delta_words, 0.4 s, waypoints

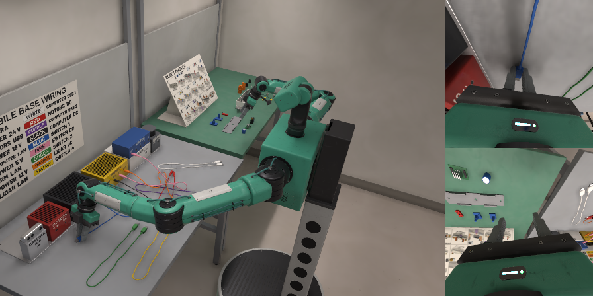R 202 1004 1978, -41 91 3, -7 0 -100, 60. L -450 1164 1119, -16 95 -25, 83 0 -55, 15. Base. Camera 1178, 5 53 85, 100 -9 0

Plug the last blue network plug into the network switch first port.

R right 0 L up 6 close 15
